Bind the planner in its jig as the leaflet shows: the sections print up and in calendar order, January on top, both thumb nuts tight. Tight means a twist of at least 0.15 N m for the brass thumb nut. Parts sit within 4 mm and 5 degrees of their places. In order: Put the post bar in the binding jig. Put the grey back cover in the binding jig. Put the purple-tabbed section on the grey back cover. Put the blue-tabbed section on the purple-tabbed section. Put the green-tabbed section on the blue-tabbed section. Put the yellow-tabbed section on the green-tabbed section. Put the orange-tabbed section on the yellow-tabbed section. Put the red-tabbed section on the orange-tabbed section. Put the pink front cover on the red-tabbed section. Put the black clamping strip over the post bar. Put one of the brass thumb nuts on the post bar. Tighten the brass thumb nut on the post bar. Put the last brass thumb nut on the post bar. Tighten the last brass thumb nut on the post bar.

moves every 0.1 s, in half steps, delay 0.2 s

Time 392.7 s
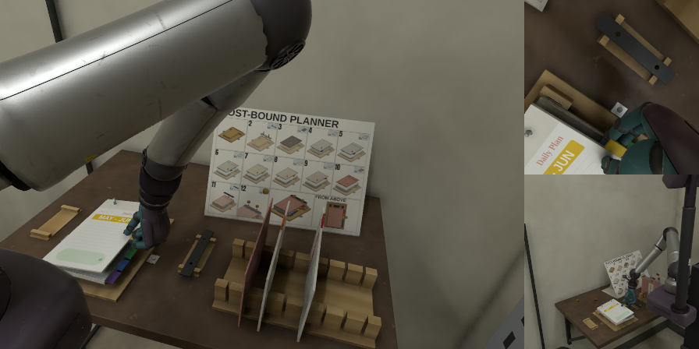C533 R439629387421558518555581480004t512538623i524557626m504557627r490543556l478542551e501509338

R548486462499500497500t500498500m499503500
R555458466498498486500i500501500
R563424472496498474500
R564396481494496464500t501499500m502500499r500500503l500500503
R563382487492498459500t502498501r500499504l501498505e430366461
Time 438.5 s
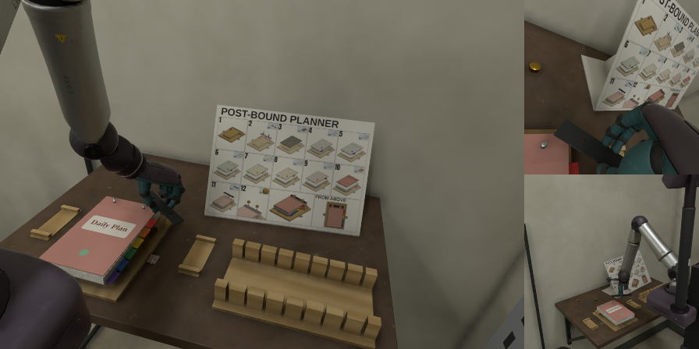C533 R449619404502600499569499572018t515530624i524563625m506563625r490542556l478542551e440484359

R424502538500448500500
R423504540500448500500
R423508540500448500500
R431518535500454500500
R448526527500460500500
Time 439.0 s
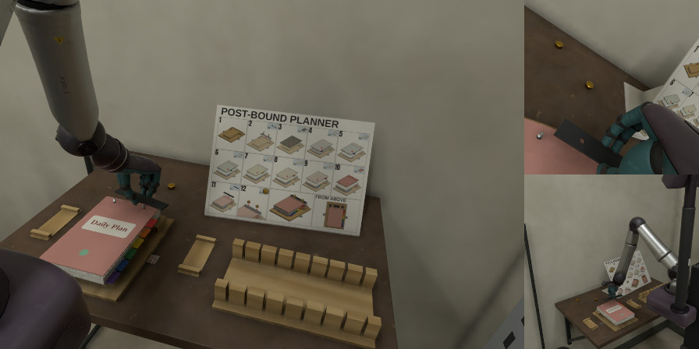C533 R434621412503600499540500592018t515530624i524563625m506563625r490542556l478542551e437485360

R469524515
hold
hold
R500500500502498501500
hold
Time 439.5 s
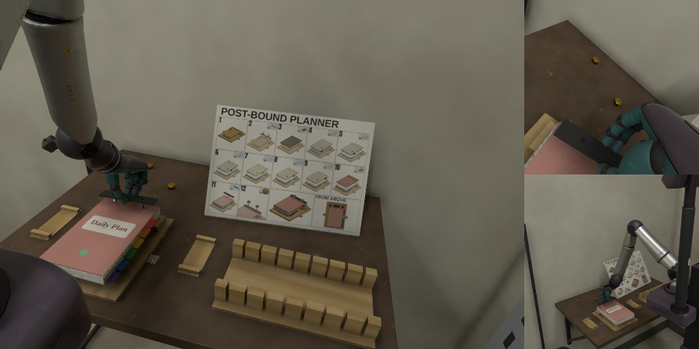C533 R427624416504600499523500597018t515530624i524563625m506563625r490542556l478542551e438490363

hold
hold
R500502496
R500508496
R499510497
R501510498
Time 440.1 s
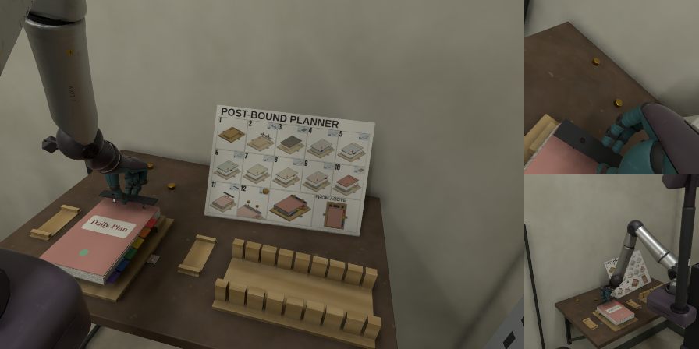C533 R427625416504600499523500597018t515530624i524563625m506563625r490542556l478542551e438490364

R501506498
R502504495
R502504496
R503504497501498503500
R503504499501500503500
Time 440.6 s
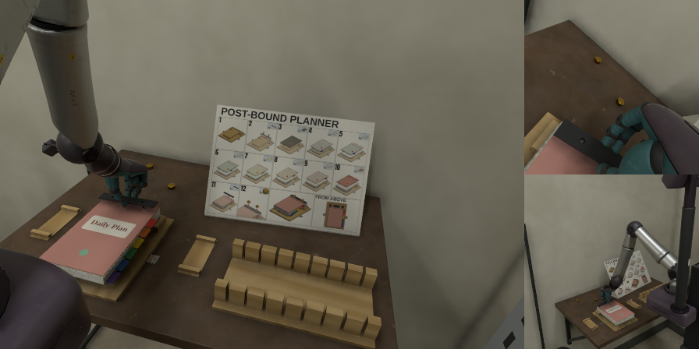C533 R427626416504600499523500597018t515530624i524563625m506563625r490542556l478542551e439492365

R502504496500504504500
R502504496502504505500
R502504496501502507500
R503502497502498505500
hold
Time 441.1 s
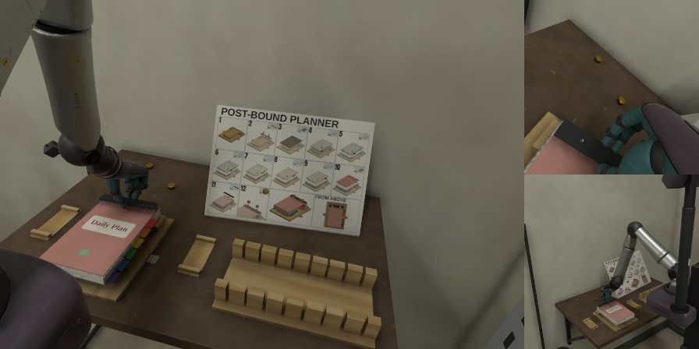C533 R427628416501600500524500597018t515530624i524563625m506563625r490542556l478542551e441493365

hold
hold
hold
Rt502519494i498490497m500491497r500501500
Rt501507498i499497499m500497499
Rt500499500i500501500m500501500r500499500
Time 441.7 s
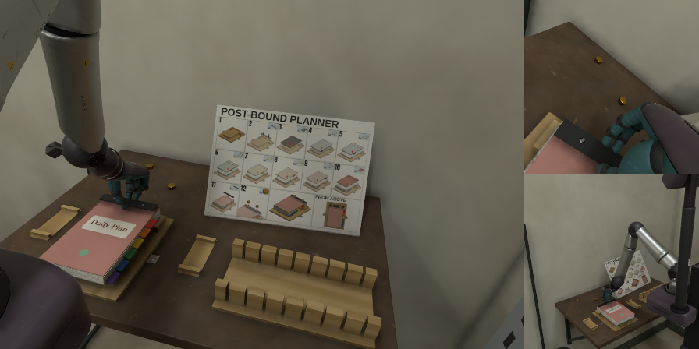C533 R427628416499600501523500597018t515529624i524563625m506563625r490542556l478542551e443493365

Rt500497500i500503500m500503500r500499500
Rt500495500i500505500m500505500
Rt500493500i500508500m500508500r500499504l501498502
Rt500495500i500506500m500506500l500499503
Rt500498500m500503500r500499507l500499504
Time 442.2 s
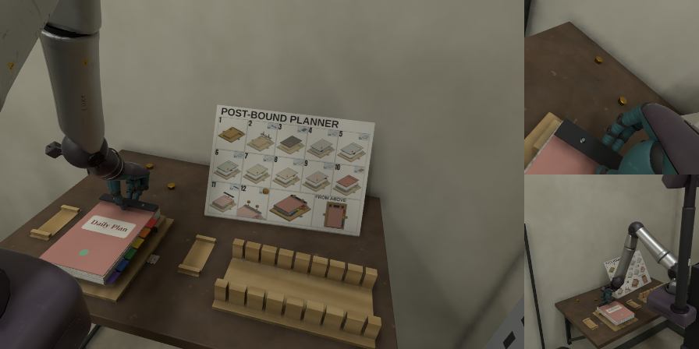C533 R427628416499600501523500597027t515525624i523567625m506567625r490541556l478542551e443493365

Rl500499503
R501492498r500499503l501498504
R501482498t500494500i500505500m500506500r500500502
R501460498t500493500i500507500m500507500r500500502l501499504
R502440496t500495500i500505500m500505500l500500502
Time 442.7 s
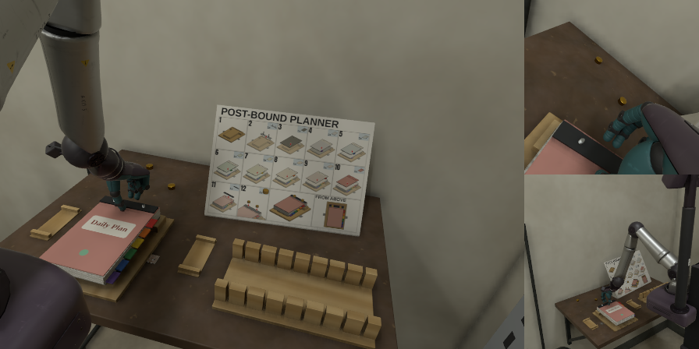C533 R427627416499600501523500597035t515522624i523572625m506572625r490540563l478539557e443492365

R502424496t500490500i500510500m500509500r500500502
R502422496m500508500l500500501
R501440498
hold
hold
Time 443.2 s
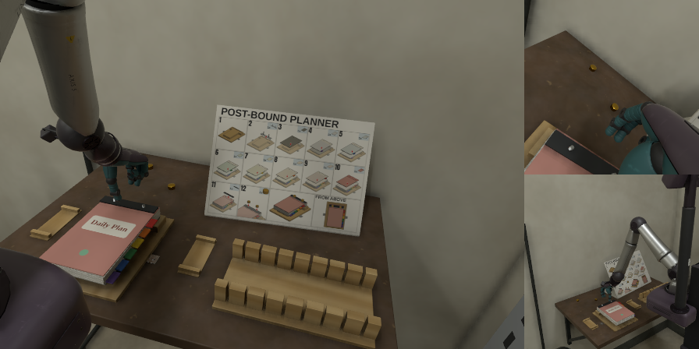C533 R427616416499600501523499597059t514510624i524585626m506584626r490540566l478539559e439482357

hold
hold
hold
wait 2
R503496497
hold
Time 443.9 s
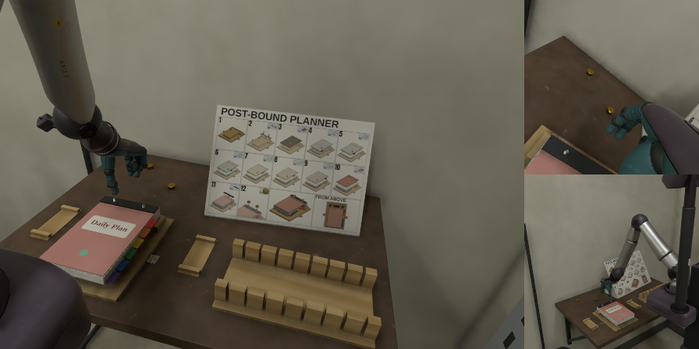C533 R427613416499600501523500597062t514508624i524586626m506586625r490540566l478539560e438480356

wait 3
Rt501499500i500501500m500499500
Rt500495501i498506501m499488496
Rt500488500i495513500m499470481
Rt500483499i494517498m500463463
Rt501485498i494514497m501471460
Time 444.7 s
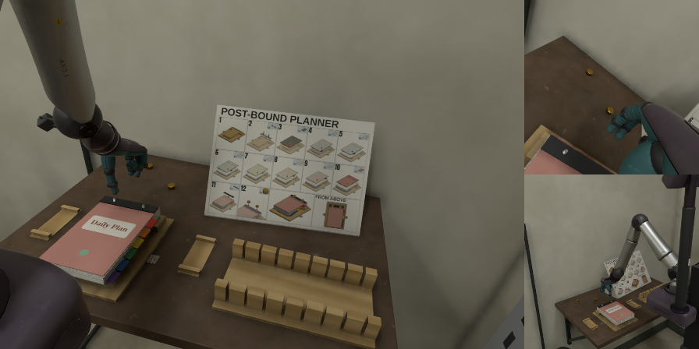C533 R427613416499600501523500597064t515505625i523589626m506579623r490540566l478539560e438480356

Ri496508498m501487471
hold
Rt500498500m500498493
Rm500500495
hold
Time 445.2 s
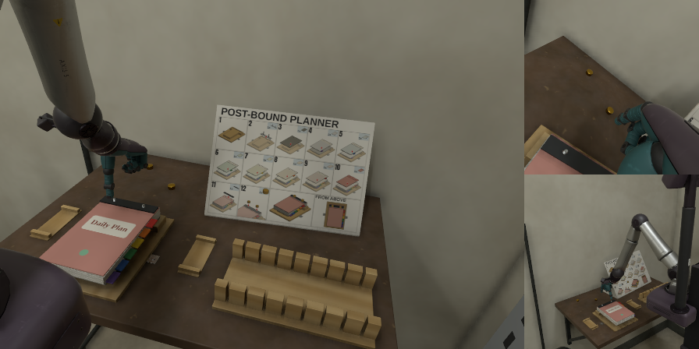C533 R427613416499600501523500597071t515489623i515606624m506544579r490540566l478539560e438480356

R509506519500498500500t500508501i500495501e507512510
R524516559500494500500e511530525
R539526599500488500500t500515501i500487501e513550539
R548532623498486499500t500505501i500493501e507562547
R551534631500484500500t500511502i500486502m500500498r500501498l500501498e499572550
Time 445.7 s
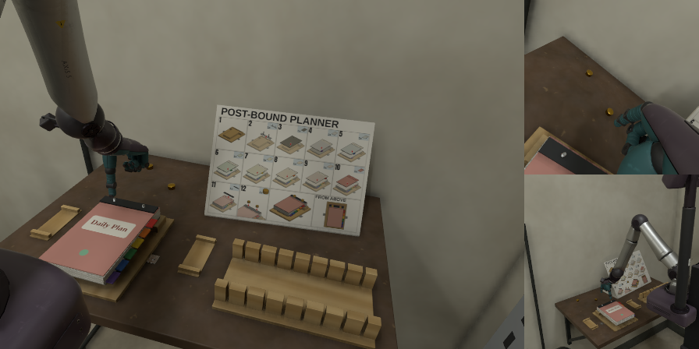C533 R429614421499600500522500598062t515495624i515601625m506544574r490540566l478539560e439484359

R551534631500484500500t500509500i500491500m500499500r500501500l501500500e491580553
R550542628501484498500i500490499
R547556620501484498500t500505499i500493499m500500501r500500501
R536572600503486499500t500508500i500489500
R528586570t500510500i500494500
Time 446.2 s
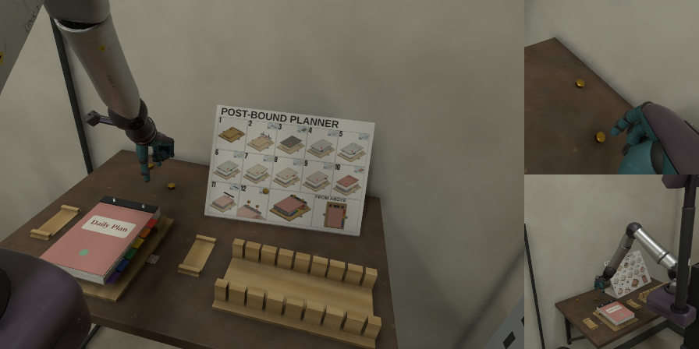C533 R439622446500600499511501599039t516509625i515584625m506543574r490541566l479539560e437499369

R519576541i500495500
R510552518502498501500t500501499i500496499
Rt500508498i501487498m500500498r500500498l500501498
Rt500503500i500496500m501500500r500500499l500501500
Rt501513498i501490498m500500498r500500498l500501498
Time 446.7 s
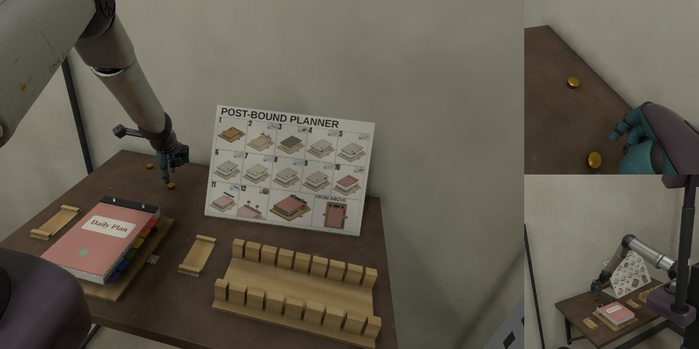C533 R443635458500600500506500600024t515518624i516572625m506544574r490540566l479539559e440515375

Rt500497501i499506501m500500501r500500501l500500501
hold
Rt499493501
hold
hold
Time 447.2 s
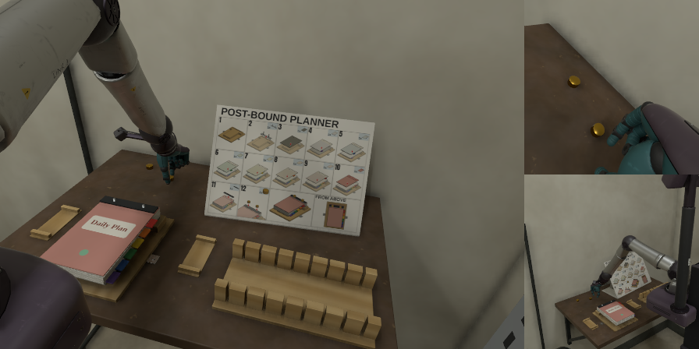C533 R443636458500600500506500600022t516521624i515572625m506544574r490540566l479539559e440515375

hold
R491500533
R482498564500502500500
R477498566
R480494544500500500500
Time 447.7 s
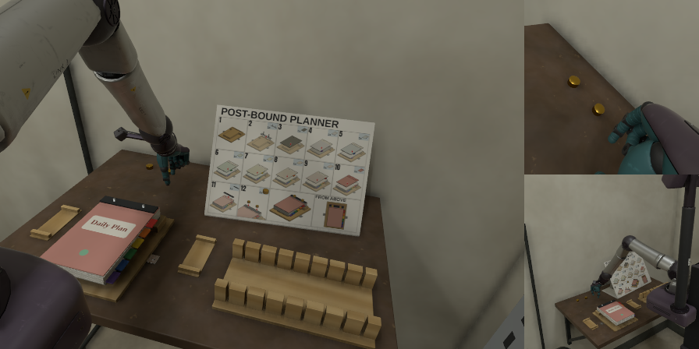C533 R443636460500600500506500600024t515520624i515574625m506544574r490541566l479539560e436518376

hold
hold
hold
hold
R487500543
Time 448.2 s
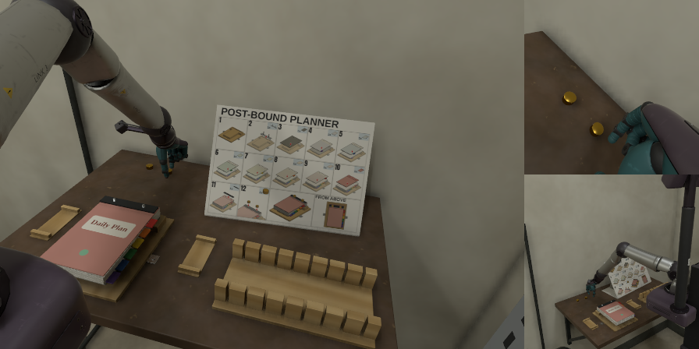C533 R440636467500600500506500600024t515520624i515574625m506544574r490541566l479539560e429523377

R473498578503500499500
R469500578
R474498548501498498500
R488498517
hold
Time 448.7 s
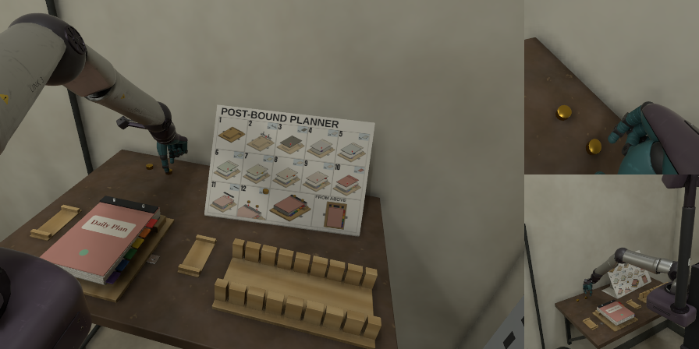C533 R437636478500600500506500600024t515520624i515574625m506544574r490541566l479539560e423535377

hold
hold
R501516498
R503530497501500503500
R503540497
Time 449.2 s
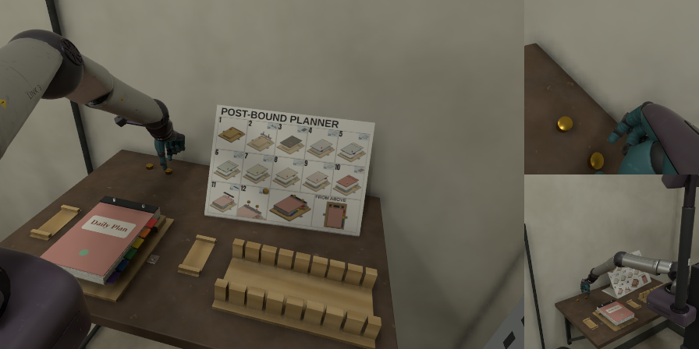C533 R436636479501600500506500600024t515520624i515574625m506544574r490541566l479539560e422537377

R503534497
R502524496
R502514496
R502508496
hold
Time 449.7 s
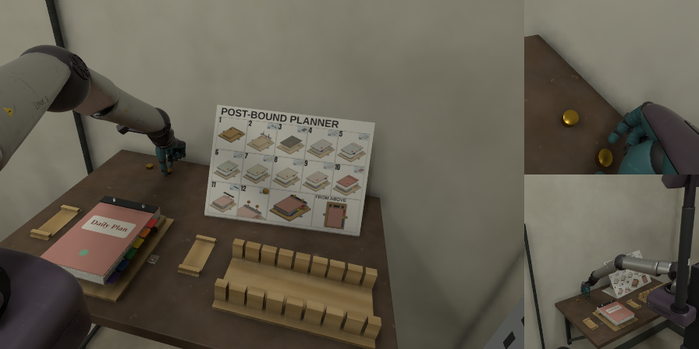C533 R436642479500600500506500600024t515520624i515574625m506544574r490541566l479539560e424542377

hold
Rt500506500i500496500
hold
Ri500496500
Rt500504500i500496500
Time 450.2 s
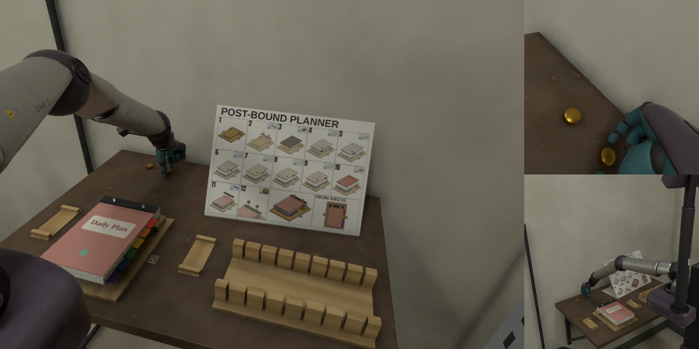C533 R436643478500600500506500600021t515522624i515572625m506544574r490541566l479539560e424543377

Rt500504500i500496500
Rt500504500i500496500
Rt500504500i500496500
Rt500504500i500496500
Rt500504500i500496500
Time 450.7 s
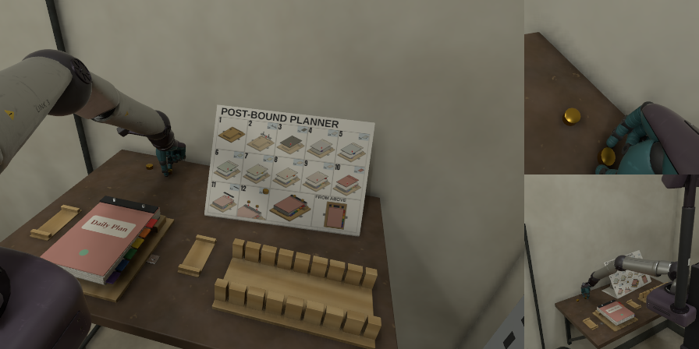C533 R436643478500600500506500600011t515528624i516567625m506544574r490541566l479539560e424543377

Rt500502500i500495500
Rt500504499i500496499
Rt500509497i501491497m500500497r500500498l500500498
Rt501513496i502488496r500500497
Rm500500497l501500497
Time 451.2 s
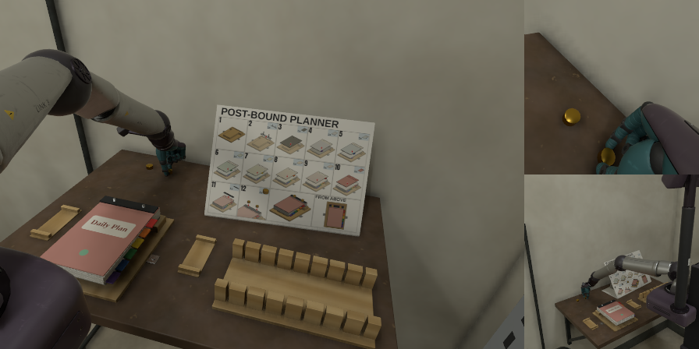C533 R436643479500600500506500600008t515531625i515563625m506544574r490541566l479539559e424543377

Rt501513496i502488496m500500497r500500497
Rm500500497r500500497l501501498
Rm500500497l500500498
Rm500500497r500500497l500500498
hold
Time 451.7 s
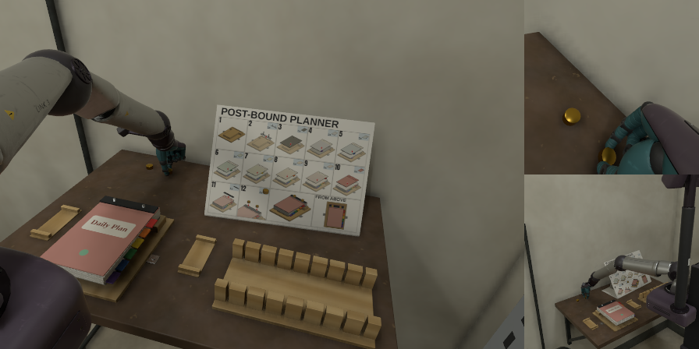C533 R436643478500600500506500600006t515532624i516563625m506544568r490540560l479540555e424543377

R501494498m500500497r500501497l500501498
R501474498
R502446496m500500497r500501498l500501498
R502410495e479426497
R503386488500498500500m500501498r499501498l500501498e482398492
R504386467500490500500
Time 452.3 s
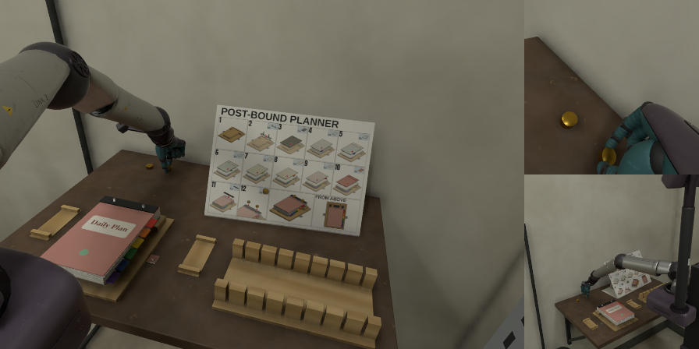C533 R436635478500600501506500600006t515532624i516563625m507544564r490541557l478541552e423537377

R505404441500478500500
R506436410498466499500
R504462390498458499500
R502478376498452499500
R500486370499450502500
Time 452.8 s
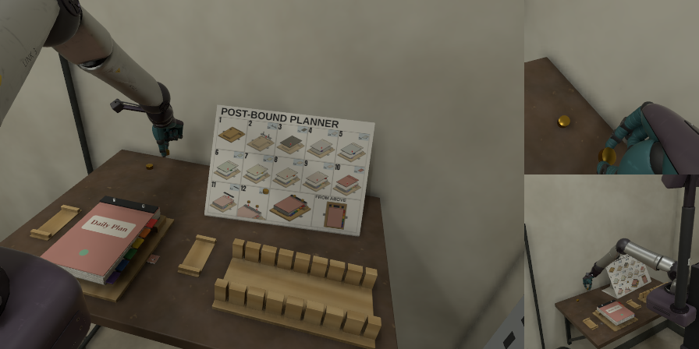C533 R437621468500600500492500600007t515532624i516563625m506545563r490542556l478542551e431511374

R499486368499448502500
R500488368499448502500
R500488370500448500500
R502490369499448502500
R503492367499450502500
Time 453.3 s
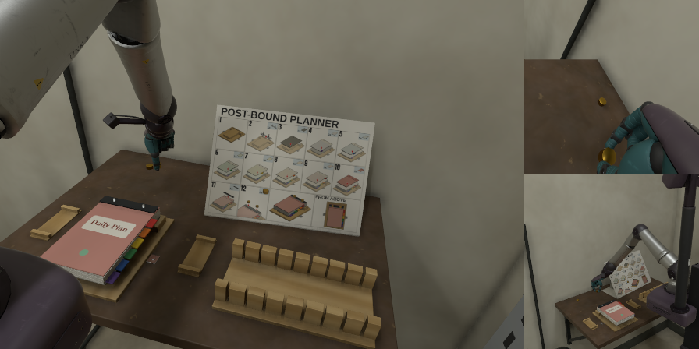C533 R437619443500600500460500591007t515532624i516563625m506545563r490542556l478542551e461498364

R503494367499452502500
R503502376499454502500e578494445
R503508392499458502500e559500457
R503510427499470502500e538504474
R501506459499482502500e519502487
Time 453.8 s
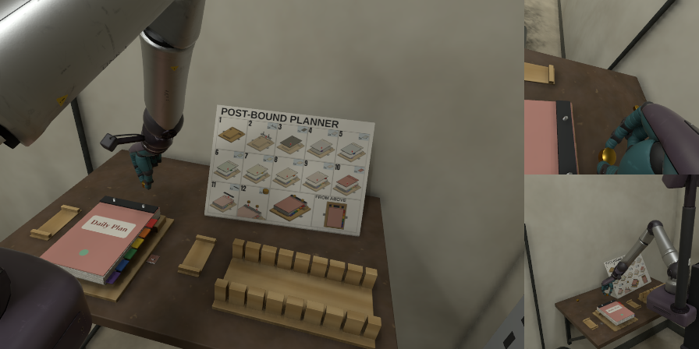C533 R437618419500600500433500574007t515532624i516563625m506545563r490542556l478542551e480496352

Re506502496
hold
R500500496
hold
hold
hold
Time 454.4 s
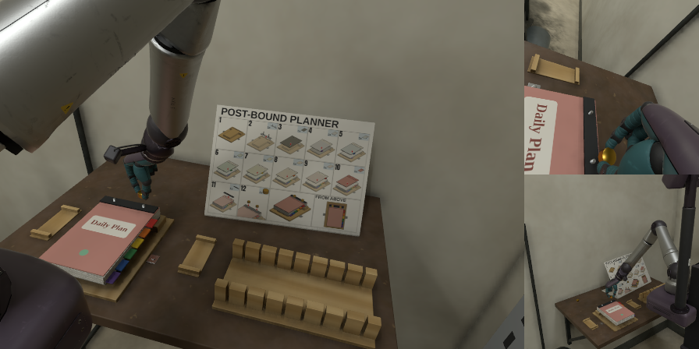C533 R437619414499600500427500569007t515532624i516563625m506545563r490542556l478542551e482496350

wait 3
R497518497
R495534496
R496538494
R497528497
hold
hold
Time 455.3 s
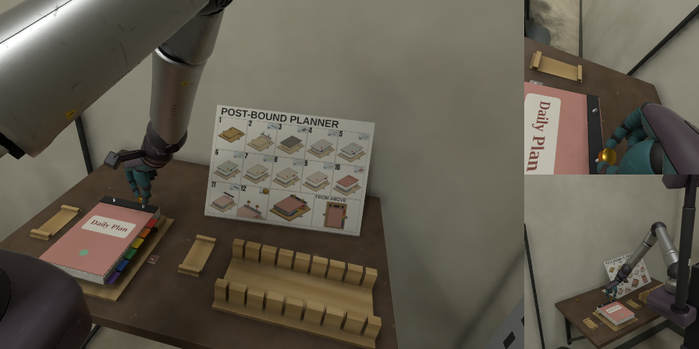C533 R437624413499600500427500569007t515532624i516563625m506545563r490542556l478542551e484501351

hold
hold
R501500498
R501502498
hold
R499504497
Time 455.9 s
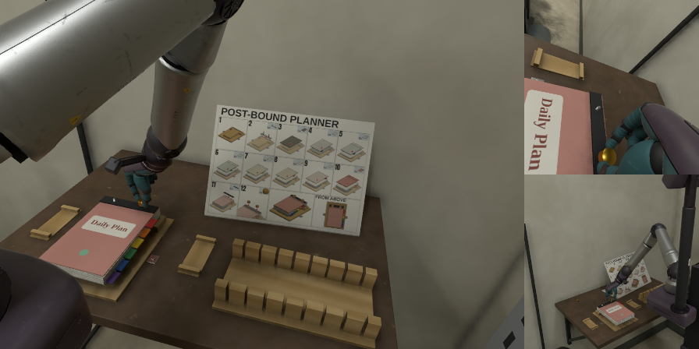C533 R437625413499600500427500569007t515532624i516563625m506545563r490542556l478542551e485502352

hold
R499504497
hold
R501504498t502513497r500501500
R501504498
